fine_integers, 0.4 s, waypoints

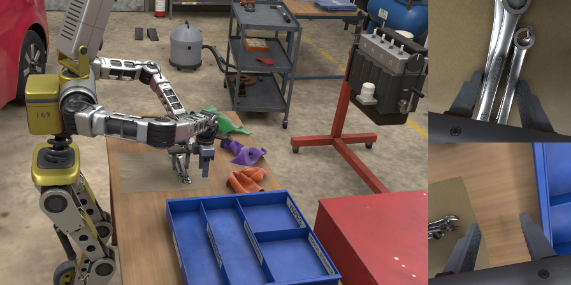R 485 -189 132, 0 0 -100, 0 -100 0, 50. L 444 31 13, 0 0 -100, -100 0 0, 44. Base. Camera 86 -1706 1130, 24 84 -49, 97 -23 7
48547,-18915,13175,31413,37,31,4996,44353,3131,1330,-22181,22212,-2,4383,0,0,0

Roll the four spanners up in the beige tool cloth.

48556,-18917,13173,31413,36,31,4996,44367,3092,1784,-22186,22204,-10,5052,-21,-1,-1
